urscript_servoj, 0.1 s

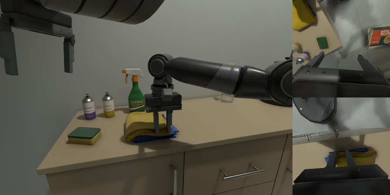R joints 20 -9 82 -8 -101 55, 503 -137 44, -1 0 -100, 75 66 0, 29. L joints 58 -5 62 -5 -112 26, 667 103 266, 10 12 -99, -21 97 9, 110. Torso joints 839. Camera 299 244 286, 55 -79 -29, -83 -56 -4
servoj([0.3436, -0.1609, 1.4278, -0.1363, -1.7629, 0.9536]) # right
rq_move(189) # right
servoj([1.0064, -0.0867, 1.0738, -0.0852, -1.9634, 0.4564]) # left
rq_move(0) # left
set_torso([0.839])

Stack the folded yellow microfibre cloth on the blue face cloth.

servoj([0.3311, -0.1706, 1.4333, -0.1620, -1.7415, 0.9535]) # right
servoj([1.0071, -0.0867, 1.0712, -0.0848, -1.9620, 0.4567]) # left
